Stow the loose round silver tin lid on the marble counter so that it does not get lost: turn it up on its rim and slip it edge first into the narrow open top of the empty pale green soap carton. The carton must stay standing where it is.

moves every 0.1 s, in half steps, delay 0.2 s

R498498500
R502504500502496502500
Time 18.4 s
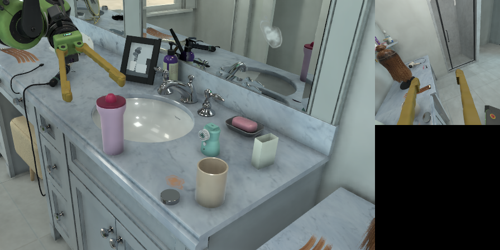C528 R455571417553535423416511447096e357464381

R512512497504492504500
R525520489507484507500
R539530488509478513500
R545536485512472515500
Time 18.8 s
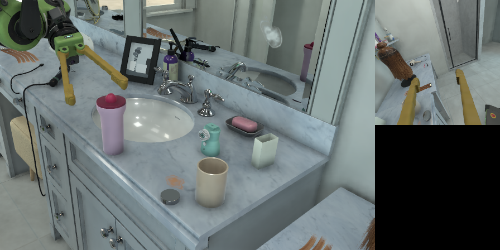C528 R459574415557539427419509442096e356463379

R549540485512470515500
R549542485510468515500
R551546485510466517500
R549548485510466517500
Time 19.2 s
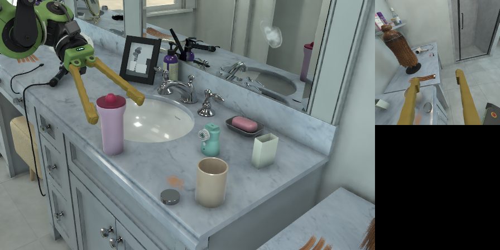C528 R470583412565551443432505427096e355462373

R547552487508466515490
R546564499505466514500
R545578509503466514480
R539586524503472512500
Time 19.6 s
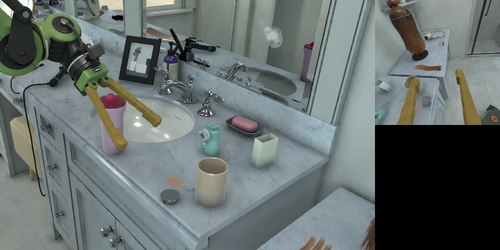C528 R481595410569562463451502413090e358463372

R528588539503482508500
R516588555501488506500
R508586561
R502580560
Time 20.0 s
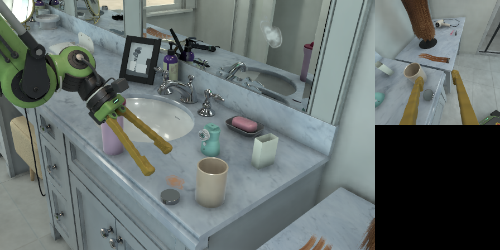C528 R488613416570566474464500407076e370466381

R500572556502498502500
R499558544
R497540530
R498524520
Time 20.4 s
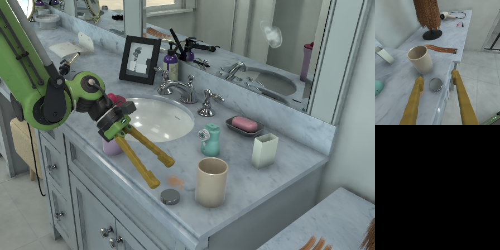C528 R489630428571566476467501406076e387476399

R497512510
R498506504
hold
hold
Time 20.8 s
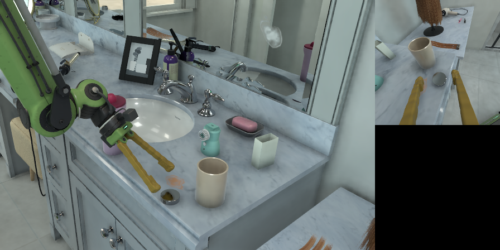C528 R489635432570567476467500406076e392481405

hold
hold
hold
R496496500
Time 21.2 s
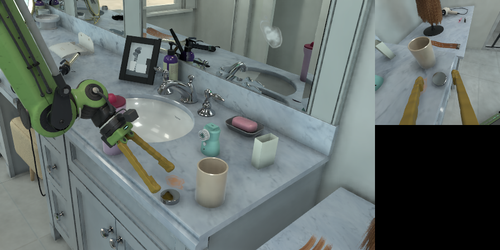C528 R489635432570567476467501406076e392481405

R494496503
hold
hold
R500500498
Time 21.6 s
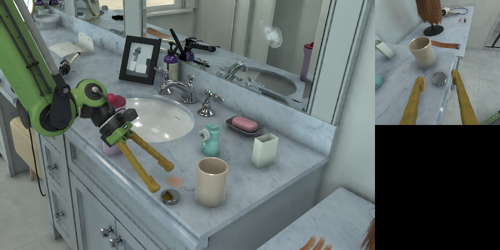C528 R489635432570567476467501406076e391480405

R506510495
R510520495498502500494
R512530495
R512532495498500500489
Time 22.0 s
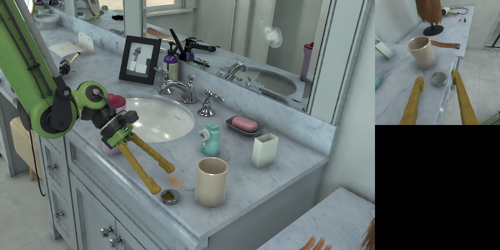C528 R490637431570567476467500406076e393481405

R508528495500500500500
R504522498500502500495
R502516498
R502512498500500500500
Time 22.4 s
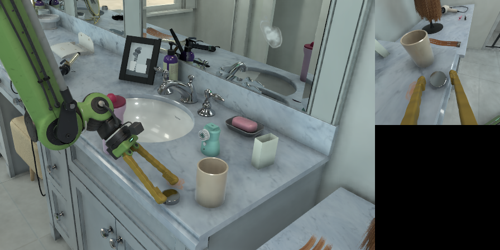C528 R493643430570567475466500406063e399486409

hold
hold
R498498502500500500475
hold
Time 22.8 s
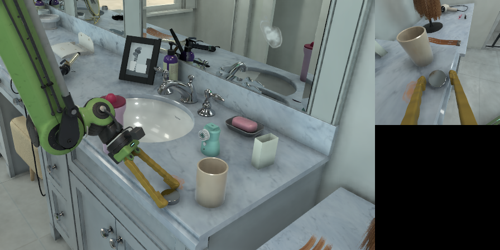C528 R493646430570567474466500406063e401489411

hold
hold
hold
hold
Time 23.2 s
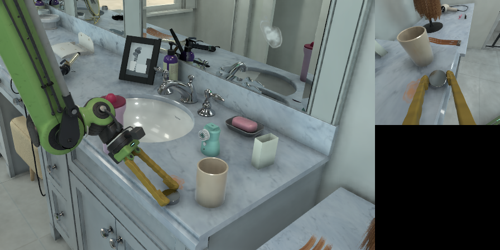C528 R493646430570567475466500406047e401489411

hold
hold
R498478500
R498454500502500500500
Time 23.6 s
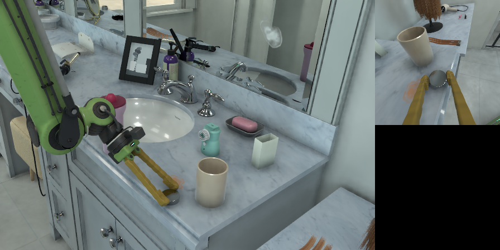C528 R493646430570567475466500406047e401489411

R496428500516498496500
R498412504531494491500
R501410506543492490500
R503414508552490493500
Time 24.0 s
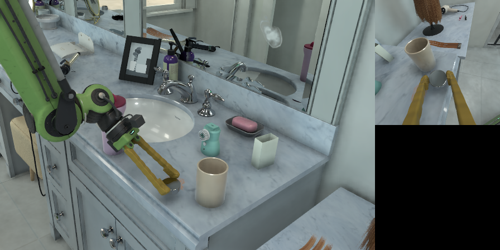C528 R493632430571568483467511406047e391478400

R509422513556490496500
R520430518555490502500
R533440527553492507500
R543450530552492513500
